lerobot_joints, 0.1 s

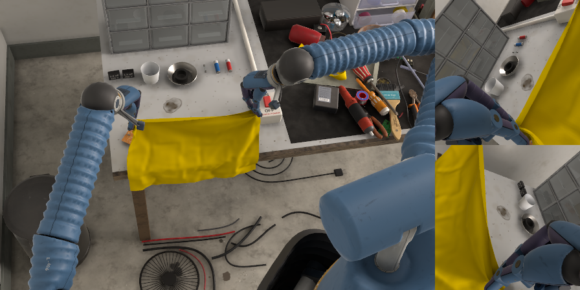R joints 100 84 -87 140 68 -75 59, 506 -362 151, -11 3 -99, 99 2 -11, 0, tips 16 28 144, 16 40 141, 6 38 69, -10 36 57. L joints 86 20 -70 92 83 -68 -7, 756 -124 150, 0 0 -100, -26 97 0, 0, tips 16 -30 144, 15 -43 143, 6 -38 72, -9 -36 58. Torso joints 234. Camera 142 472 1370, 27 -47 -84, -82 -57 5
{"right_j1.pos": 99.7, "right_j2.pos": 83.9, "right_j3.pos": -86.6, "right_j4.pos": 140.5, "right_j5.pos": 68.3, "right_j6.pos": -74.6, "right_j7.pos": 58.8, "right_grip.pos": 0, "right_thumb_x.pos": 16.5, "right_thumb_y.pos": 27.5, "right_thumb_z.pos": 144.3, "right_index_x.pos": 15.9, "right_index_y.pos": 39.6, "right_index_z.pos": 140.8, "right_middle_x.pos": 6.4, "right_middle_y.pos": 38.0, "right_middle_z.pos": 68.9, "right_ring_x.pos": -9.5, "right_ring_y.pos": 36.0, "right_ring_z.pos": 57.2, "left_j1.pos": 85.8, "left_j2.pos": 20.2, "left_j3.pos": -70.4, "left_j4.pos": 91.7, "left_j5.pos": 82.7, "left_j6.pos": -68.4, "left_j7.pos": -7.5, "left_grip.pos": 0, "left_thumb_x.pos": 15.9, "left_thumb_y.pos": -29.9, "left_thumb_z.pos": 144.1, "left_index_x.pos": 15.2, "left_index_y.pos": -43.1, "left_index_z.pos": 142.8, "left_middle_x.pos": 6.4, "left_middle_y.pos": -38.2, "left_middle_z.pos": 71.5, "left_ring_x.pos": -8.8, "left_ring_y.pos": -35.8, "left_ring_z.pos": 57.9, "t1.pos": 234.4}

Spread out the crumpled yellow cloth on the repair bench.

{"right_j1.pos": 97.4, "right_j2.pos": 85.6, "right_j3.pos": -88.0, "right_j4.pos": 139.4, "right_j5.pos": 61.2, "right_j6.pos": -69.9, "right_j7.pos": 58.5, "right_grip.pos": 0, "right_thumb_x.pos": 18.3, "right_thumb_y.pos": 67.6, "right_thumb_z.pos": 137.5, "right_index_x.pos": 23.1, "right_index_y.pos": 8.9, "right_index_z.pos": 119.7, "right_middle_x.pos": 6.7, "right_middle_y.pos": 37.5, "right_middle_z.pos": 67.2, "right_ring_x.pos": -9.6, "right_ring_y.pos": 36.0, "right_ring_z.pos": 57.2, "left_j1.pos": 85.7, "left_j2.pos": 17.1, "left_j3.pos": -71.5, "left_j4.pos": 86.6, "left_j5.pos": 82.2, "left_j6.pos": -66.7, "left_j7.pos": -9.7, "left_grip.pos": 0, "left_thumb_x.pos": 17.9, "left_thumb_y.pos": -70.8, "left_thumb_z.pos": 136.1, "left_index_x.pos": 23.1, "left_index_y.pos": -7.5, "left_index_z.pos": 117.9, "left_middle_x.pos": 6.5, "left_middle_y.pos": -37.9, "left_middle_z.pos": 68.7, "left_ring_x.pos": -8.8, "left_ring_y.pos": -35.9, "left_ring_z.pos": 57.9, "t1.pos": 234.8}
